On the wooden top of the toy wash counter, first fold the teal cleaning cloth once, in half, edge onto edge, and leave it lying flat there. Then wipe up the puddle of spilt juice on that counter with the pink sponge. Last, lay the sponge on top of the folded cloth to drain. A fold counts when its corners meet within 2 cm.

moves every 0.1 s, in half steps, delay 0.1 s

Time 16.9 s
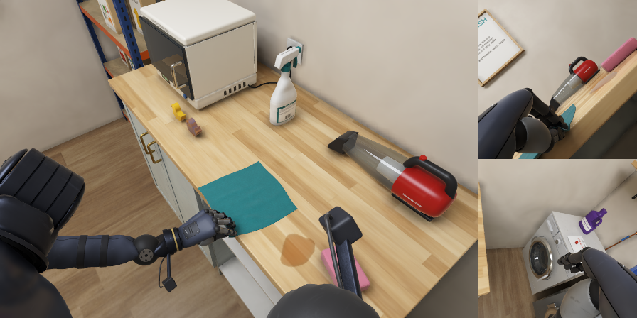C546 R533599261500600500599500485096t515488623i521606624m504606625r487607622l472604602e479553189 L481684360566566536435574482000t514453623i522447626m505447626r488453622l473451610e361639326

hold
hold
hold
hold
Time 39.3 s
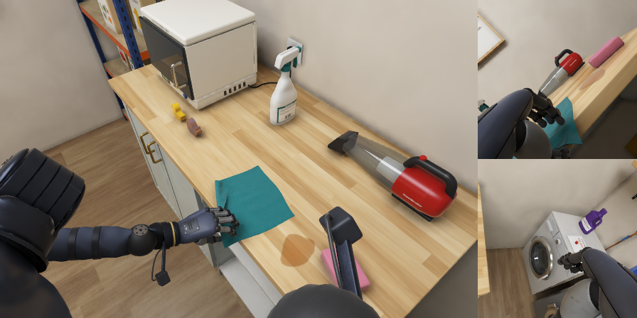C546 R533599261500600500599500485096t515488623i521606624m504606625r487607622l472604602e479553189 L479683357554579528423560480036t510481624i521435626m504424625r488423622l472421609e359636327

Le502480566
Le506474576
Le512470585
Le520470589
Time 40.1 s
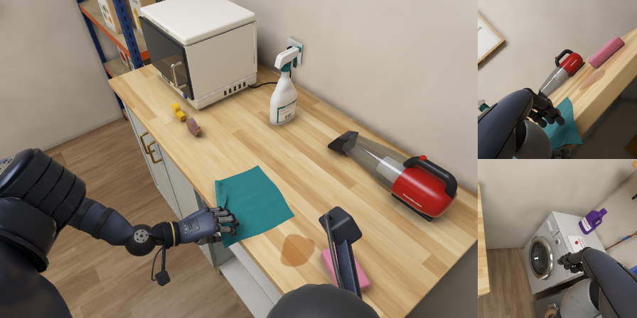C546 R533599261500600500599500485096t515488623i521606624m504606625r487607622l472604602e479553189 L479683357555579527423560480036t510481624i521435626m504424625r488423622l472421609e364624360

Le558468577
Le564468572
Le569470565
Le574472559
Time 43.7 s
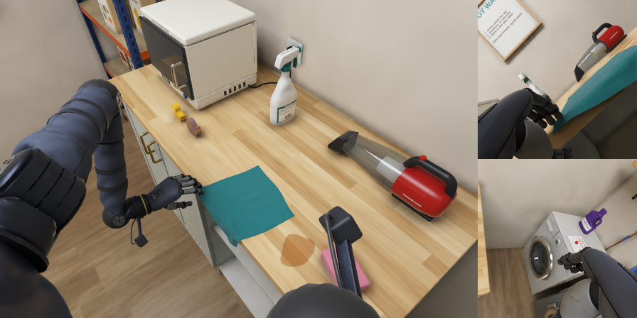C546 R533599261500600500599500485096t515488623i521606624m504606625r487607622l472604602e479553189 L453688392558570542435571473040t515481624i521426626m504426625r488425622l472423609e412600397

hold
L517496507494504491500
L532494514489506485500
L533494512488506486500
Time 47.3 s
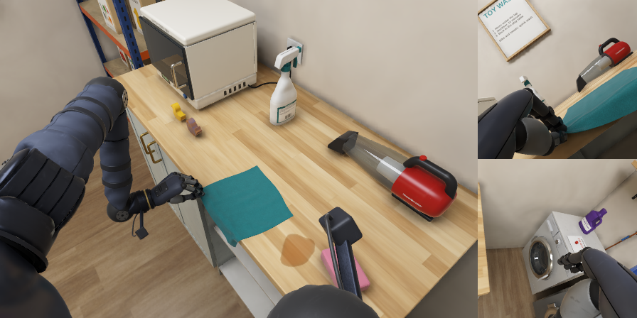C546 R533599261500600500599500485096t515488623i521606624m504606625r487607622l472604602e479553189 L457684393568566533441575470000t515459625i520449626m506450627r488453622l472452609e416599398

hold
hold
L504490501493500512500
L508478503487498525500
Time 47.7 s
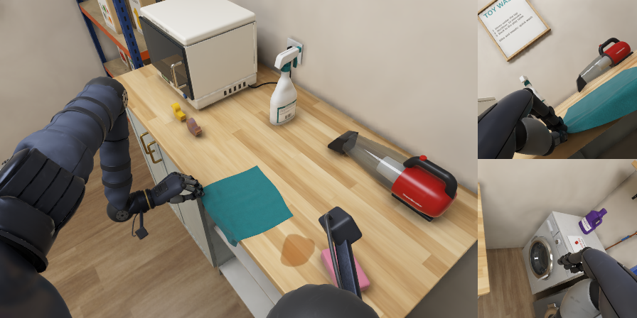C546 R532599261500600500599500485096t515488623i521606624m504606625r487607622l472604602e479553189 L457684393568566533441575470000t515459625i521449626m507450627r488453622l472452609e416599398

L514472505483498530500
Re500500500 L516470505486500529500e605426492
Re500500500 L516470505490500525500e575432488
L517472507491500519500e538434488
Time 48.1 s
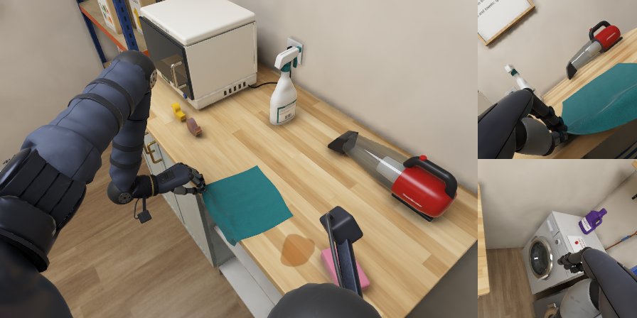C546 R533599261500600500599500485096t515488623i521606624m504606625r487607622l472604602e479553189 L460679393550583524426556462000t515459625i521449626m507450627r488453622l472452609e436584398

L513476509491500519500e511434491
L516474512492500521500e494418491
L525470513488500526500e481400486
L533468516486500529500e474398478
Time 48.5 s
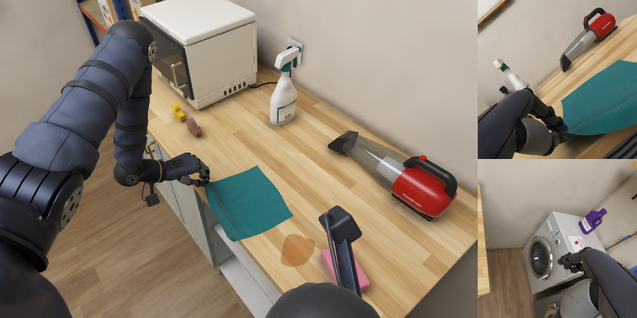C546 R532599262500600500599500485096t515488623i521606624m504606625r487607622l472604602e479553189 L463673395536591518418541459000t515459625i521449626m507450627r488453622l472452609e440568396

L536470519486498529500e474406474
L540474519486498529500e478422472
L545478520486500529500e483438475
L547484524486500529500e490456480
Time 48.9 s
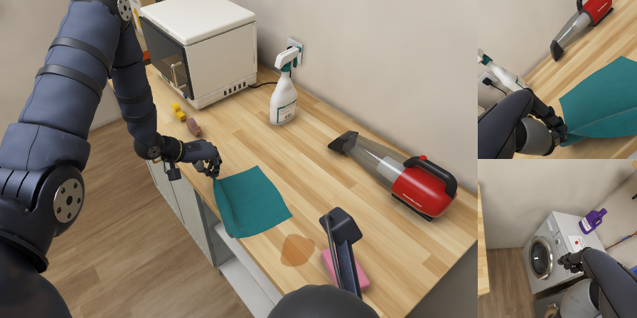C546 R533599261500600500599500485096t515488623i521606624m504606625r487607622l472604602e479553189 L471668399515599508412517455000t515459625i521449626m507450627r488453622l472452609e435548391

L550490527486500529500e498474486
L551496525486500529500e514488491
L551500525486500529500e535500493
L550510524486500529500
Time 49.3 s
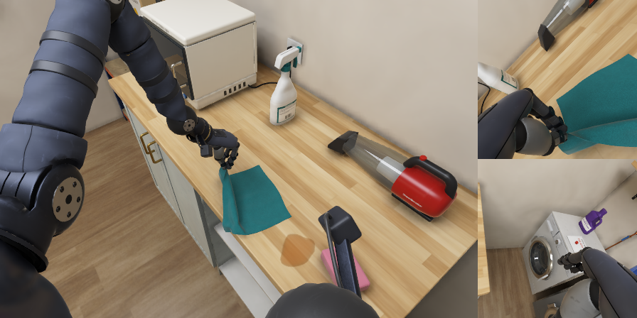C546 R532599262500600500599500485096t515488623i521606624m504606625r487607622l472604602e479553189 L481666405493600497411492454000t515459625i521449626m507450627r488453622l472452609e435542387

L549518521486500529500
L546522521486500529500
L545524520486500529500e577540487
L540528519486500529500e579548483
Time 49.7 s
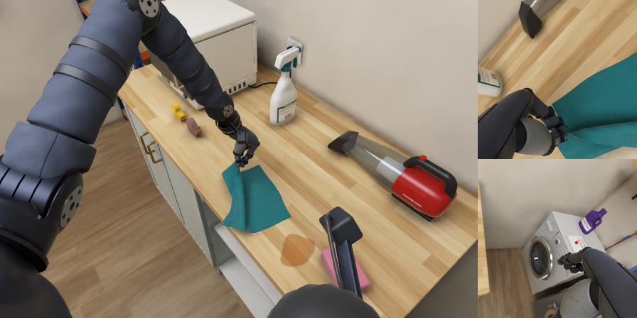C546 R533599261500600500599500485096t515488623i521606624m504606625r487607622l472604602e479553189 L491670409470594486416467457000t515459624i521449626m507450627r488453622l472452609e449546385

L538530515486500527500e572558486
L532532514486500527500
L528532513486500529500
L523530512492500521500
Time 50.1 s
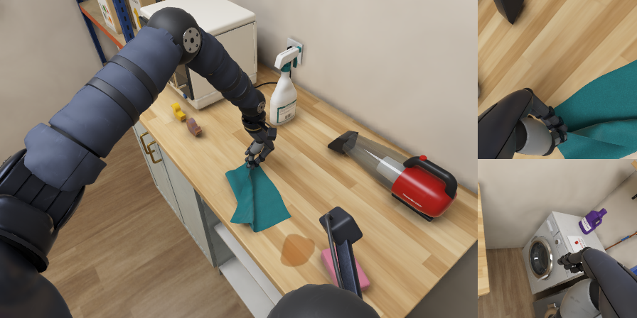C546 R533599261500600500599500485096t515488623i521606624m504606625r487607622l472604602e479553189 L498676412451583476426445462000t515459624i521449626m507450627r488453622l472452609e465559382

L519528511
L510518507500500500500
hold
hold
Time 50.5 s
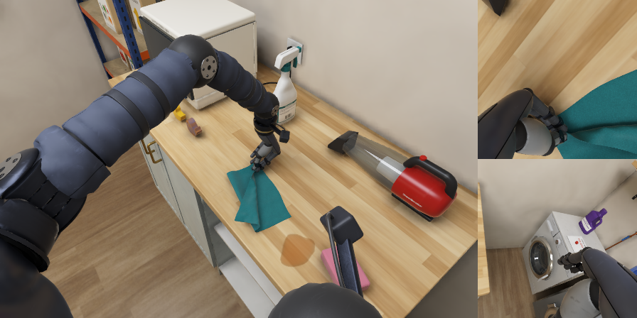C546 R533599262500600500599500485096t515488623i521606624m504606625r487607622l472604602e479553189 L501681414445579474430439464000t515459624i521449626m507450627r488453622l472452609e471571381

L500498500
hold
hold
hold
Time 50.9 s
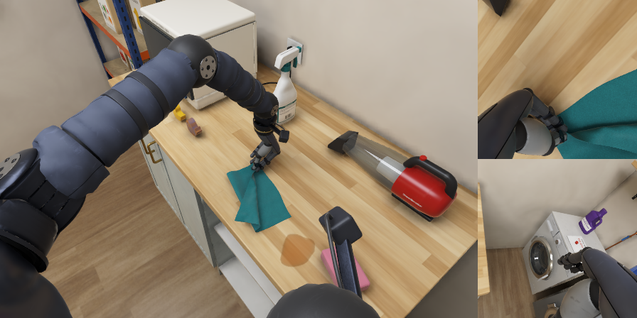C546 R533599261500600500599500485096t515488623i521606624m504606625r487607622l472604602e479553189 L501681414445579474429439464000t515459624i521449626m507450627r488453622l472452609e471571381

hold
hold
hold
hold
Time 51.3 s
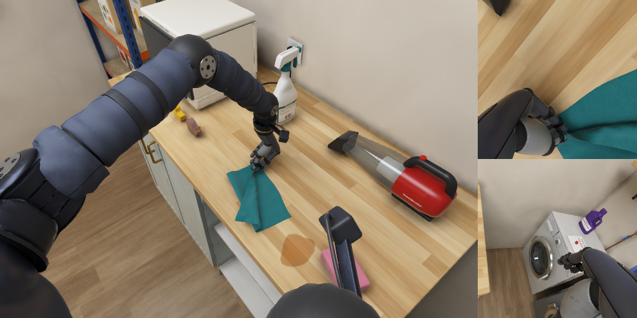C546 R533599261500600500599500485096t515488623i521606624m504606625r487607622l472604602e479553189 L501681414445579474429439464000t515459624i521449626m507450627r488453622l472452609e471570381

hold
L507496500508502489500
L513494502518504479500
L513492502516502477500
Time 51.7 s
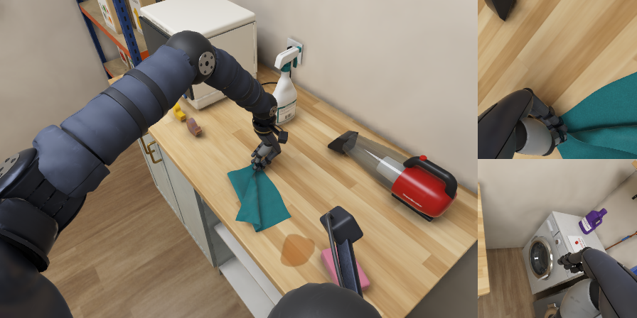C546 R533599262500600500599500485096t515488623i521606624m504606625r487607622l472604602e479553189 L502681415448582476427443462000t515459624i521449626m507450627r488453622l472452609e470569382

L509492501510500480500
L504496501504500488500
L502500501
hold
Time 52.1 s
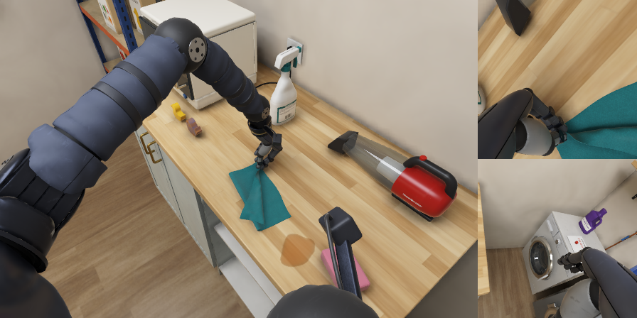C546 R532599261500600500599500485096t515488623i521606624m504606625r487607622l472604602e479553189 L505680415460590484420457459000t515459624i521449626m507450627r488453622l472452609e467563382

hold
hold
hold
hold
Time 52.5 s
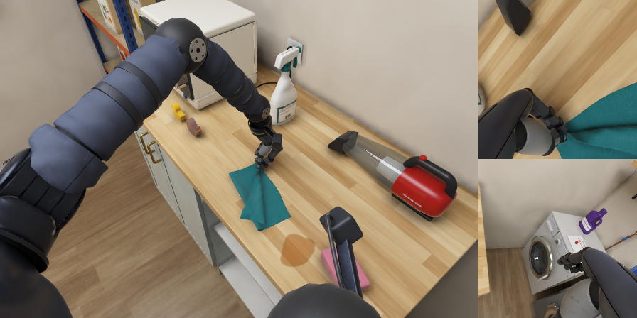C546 R533599261500600500599500485096t515488623i521606624m504606625r487607622l472604602e479553189 L505680415460590484420457459000t515458624i521449626m507450627r488453622l472452609e467564383

hold
hold
hold
hold
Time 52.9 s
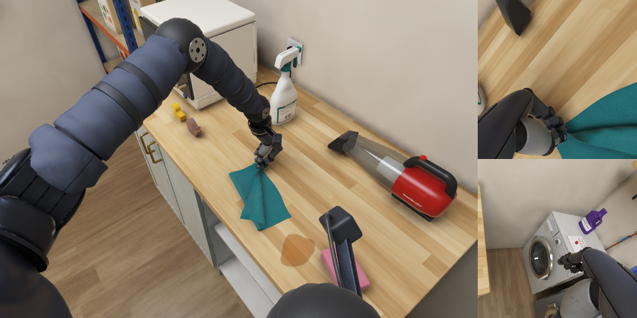C546 R533599262500600500599500485096t515488623i521606624m504606625r487607622l472604602e479553189 L505680415460590484420457459000t515458624i521449626m507450627r488453622l472452609e467564383

hold
hold
hold
hold
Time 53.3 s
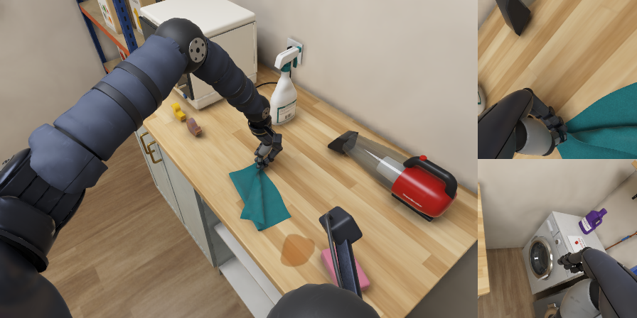C546 R533599261500600500599500485096t515488623i521606624m504606625r487607622l472604602e479553189 L505680415460590484420457459000t515458624i521449626m507450627r488453622l472452609e467564383

hold
hold
hold
hold
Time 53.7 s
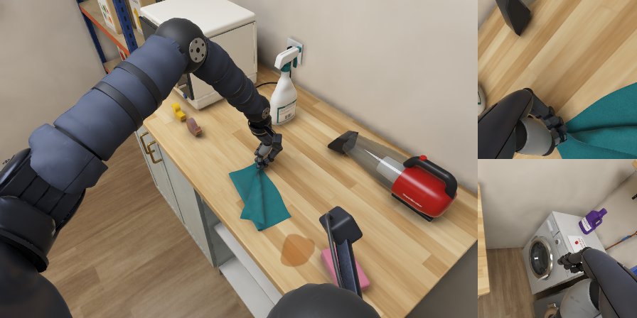C546 R533599261500600500599500485096t515488623i521606624m504606625r487607622l472604602e479553189 L505680415460590484420457459000t515458624i521449626m507450627r488453622l472452609e467564383

hold
hold
hold
hold
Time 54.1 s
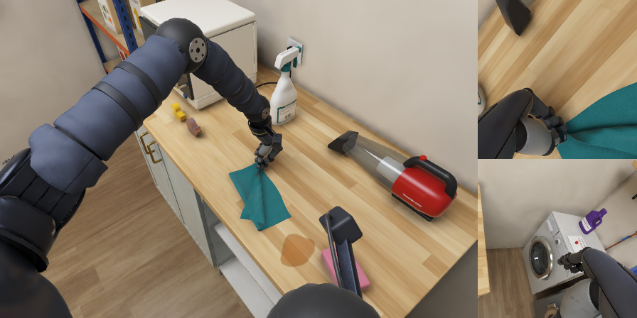C546 R533599262500600500599500485096t515488623i521606624m504606625r487607622l472604602e479553189 L505680415460590484420457459000t515458624i521449626m507450627r488453622l472452609e467564383

hold
hold
hold
hold
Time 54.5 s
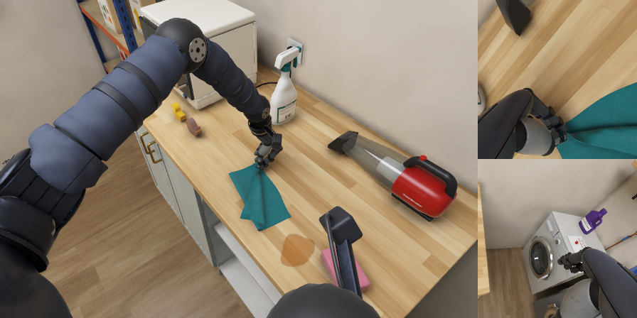C546 R533599261500600500599500485096t515488623i521606624m504606625r487607622l472604602e479553189 L505680415460590484420457459000t515458624i521449626m507450627r488453622l472452609e467564383

hold
hold
hold
hold
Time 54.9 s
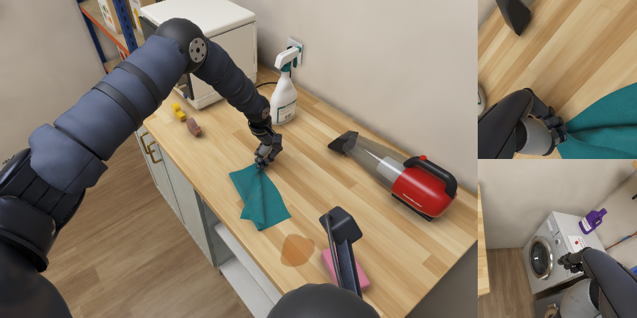C546 R533599261500600500599500485096t515488623i521606624m504606625r487607622l472604602e479553189 L505680415460590484420457459000t515458624i521449626m507450627r488453622l472452609e467564383

hold
hold
hold
hold
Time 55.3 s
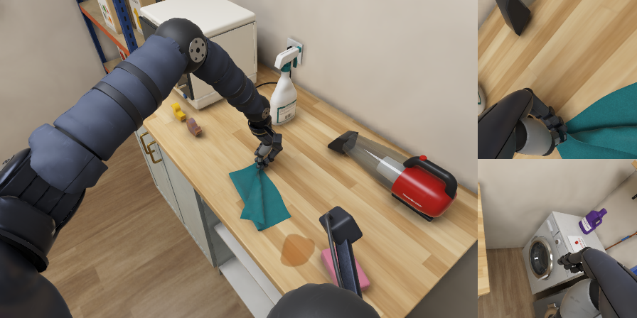C546 R533599261500600500599500485096t515488623i521606624m504606625r487607622l472604602e479553189 L505680415460590484420457459000t515458624i521449626m507450627r488453622l472452609e467564383

hold
hold
hold
Lt499498497i500493501m498493500r501493500l499494500
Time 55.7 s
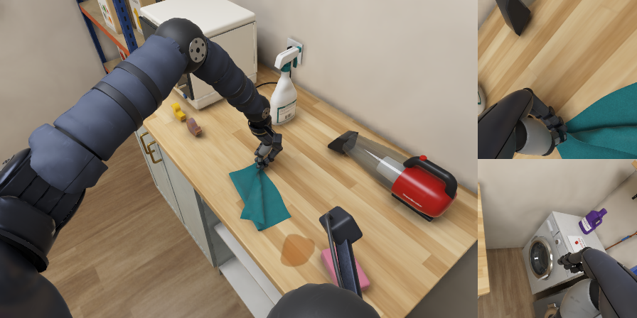C546 R533599261500600500599500485096t515488623i521606624m504606625r487607622l472604602e479553189 L505680415460590484420457459000t515458624i521449626m507450627r488453622l472452609e467564383

Lt497514500
Lm498493500r501493500l499494500
Lt497518501i500493501m499493500r500493500l500493500
Li500494500m499493499r500493499l500492500
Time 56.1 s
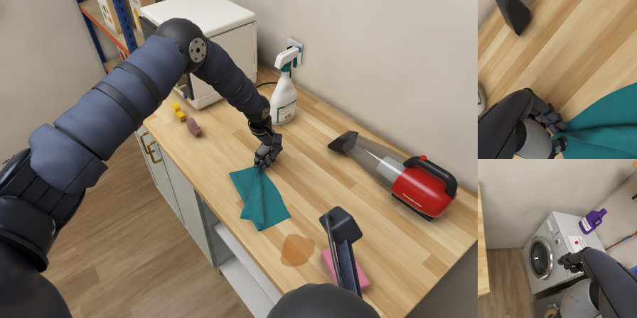C546 R533599261500600500599500485096t515488623i521606624m504606625r487607622l472604602e479553189 L505680415460590484420457459008t513467624i521443627m505444627r489446622l471446609e467564383

Li500496500m499493499r500493499l500491501
Li500500499m499493499r499493500l500490501
Li500503499m500493499r499491501l501490500
Lm500493499r499490501l501491499
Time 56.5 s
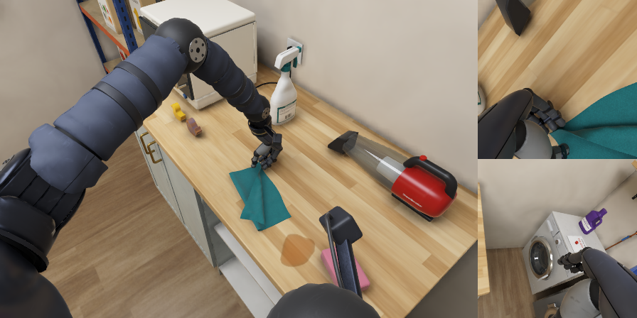C546 R533599261500600500599500485096t515488623i521606624m504606625r487607622l472604602e479553189 L505680415460590484420457459025t511477624i521438627m504436626r489438621l471436610e467564383

Ll501494499
hold
hold
L506488502503500492500
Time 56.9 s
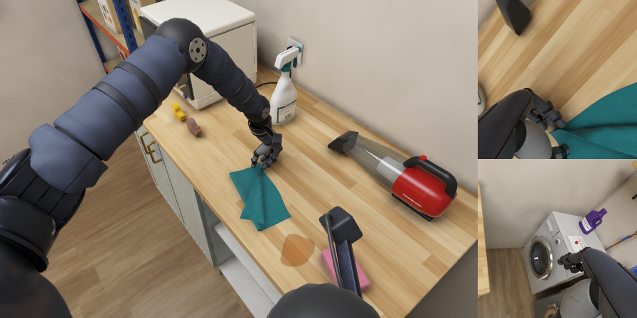C546 R533599261500600500599500485096t515488623i521606624m504606625r487607622l472604602e479553189 L505680415460590484420457459027t511477624i521441626m504429625r487428622l472427609e467564383

L514474505506500485500
L511456505510500480500e477458501
L505448504509500477500e471448499
L503464500506500485500e480468500
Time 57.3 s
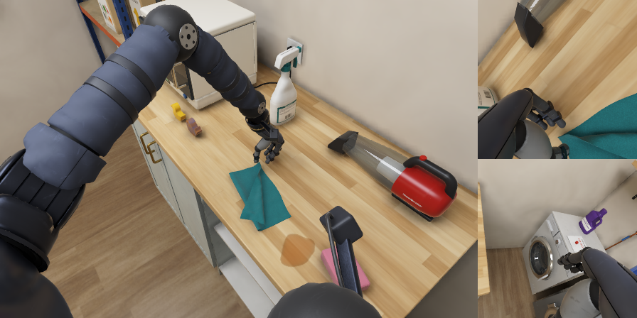C546 R533599262500600500599500485096t515488623i521606624m504606625r487607622l472604602e479553189 L507673417471595489415469457027t511477624i521441626m504429625r487428622l472427609e464558383

hold
hold
hold
hold
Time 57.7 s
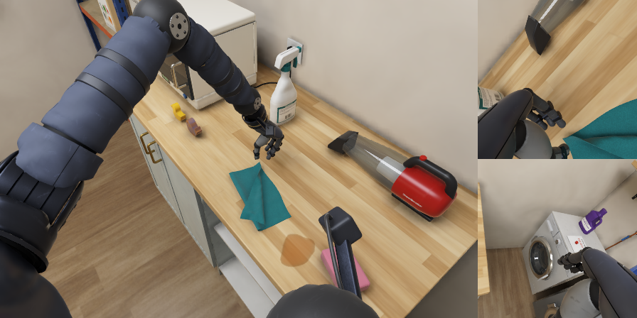C546 R533599261500600500599500485096t515488623i521606624m504606625r487607622l472604602e479553189 L508671417475596490414474456027t511477624i521441626m504429625r487428622l472427609e461554383

hold
L498496499
hold
hold
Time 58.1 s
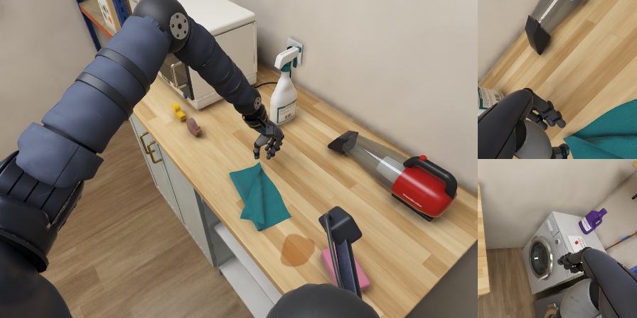C546 R532599261500600500599500485096t515488623i521606624m504606625r487607622l472604602e479553189 L508670417475596490414474456027t511477624i521441626m504429625r487428622l472427609e461554383

hold
L490500473502506494500t504505500i500483499m500495500r500495500l500495500
L478502442501514488500t504513501i500480500m500488501r500488500l500488500
L471504422502520484500i500481499m500489500
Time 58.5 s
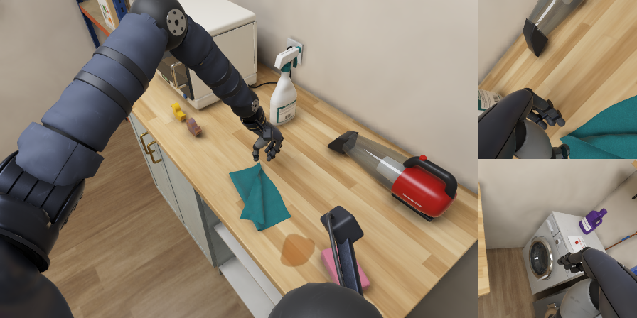C546 R533599262500600500599500485096t515488623i521606624m504606625r487607622l472604602e479553189 L507671413478597492412476459034t513479624i521433626m504426625r487426622l472424609e460553383

L468508415504522481500i500488500
L471522422504524481500
L476538441504526481500l500499500
L488548466503522482500
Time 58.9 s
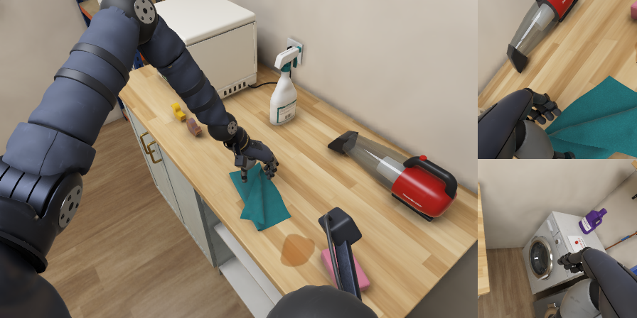C546 R532599261500600500599500485096t515488623i521606624m504606625r487607622l472604602e479553189 L501673397489599497404489473057t515490625i521418625m504417625r487416622l472415609e447552389

L496546485501516486500e464562528
L499536494500508493500e487542515
L498522499
L498510499
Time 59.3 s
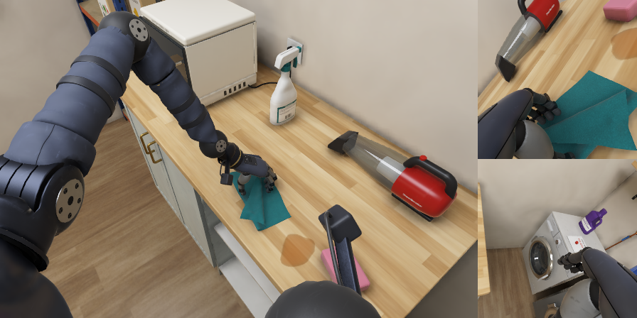C546 R533599262500600500599500485096t515488623i521606624m504606625r487607622l472604602e479553189 L500683393500600500401500485058t515490625i521417626m504417625r487416622l472414609e438564395

hold
Lt500500499
hold
hold
